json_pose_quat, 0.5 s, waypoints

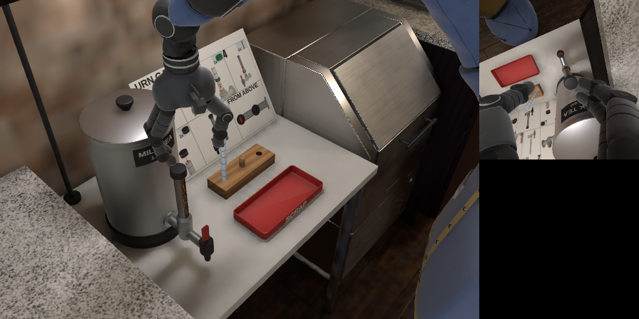R 657 180 313, 0 -1 -100, 66 75 -1, 79, tips 0 -57 177, 15 44 178, -15 44 178. Camera 263 761 891, 33 -67 -66, -90 -44 -1
{"arm": {"position": [0.657, 0.180, 0.313], "rotation": [0.002, 0.353, 0.935, -0.004], "gripper": 0.079, "thumb": [0.000, -0.057, 0.177], "index": [0.015, 0.044, 0.178], "middle": [-0.015, 0.044, 0.178]}}

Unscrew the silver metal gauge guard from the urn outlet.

{"arm": {"position": [0.664, 0.198, 0.308], "rotation": [0.001, 0.382, 0.924, 0.002], "gripper": 0.057, "thumb": [0.000, -0.045, 0.177], "index": [0.015, 0.036, 0.178], "middle": [-0.015, 0.036, 0.178]}}
